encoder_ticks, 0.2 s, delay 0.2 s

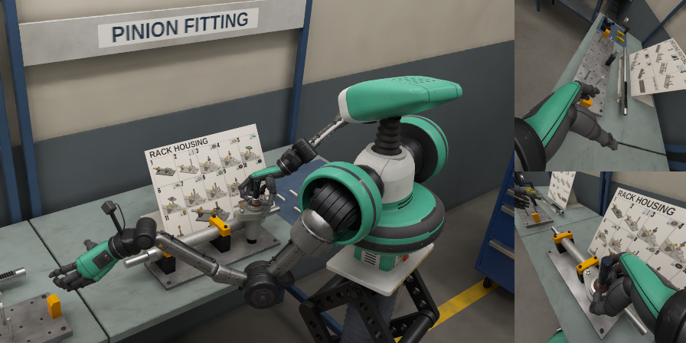R joints 96 40 -103 130 46 -48 101, 367 74 153, -15 48 -87, 95 30 1, 22, tips 17 21 106, 17 73 108, 6 44 72, -10 40 62, -22 39 58. L joints 25 14 40 98 -1 -68 84, 524 608 163, 88 -3 -48, 13 -95 30, 96, tips 15 12 123, 21 -106 124, 4 -106 125, -13 -107 122, -28 -104 102. Torso joints 309. Base. Camera -489 1260 1091, 51 -71 -49, -78 -62 8
3142,2500,875,3522,2568,1507,3198,22,17,21,106,17,73,108,6,44,72,-10,40,62,-22,39,58,2330,2210,2501,3168,2034,1275,3001,96,15,12,123,21,-106,124,4,-106,125,-13,-107,122,-28,-104,102,309,0,0,2048

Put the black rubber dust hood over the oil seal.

3167,2561,874,3540,2620,1531,3142,22,17,21,107,17,72,108,6,44,74,-10,40,65,-22,40,59,2330,2210,2501,3170,2033,1274,3002,96,15,12,123,21,-106,124,4,-106,125,-13,-107,122,-28,-104,102,309,0,0,2048
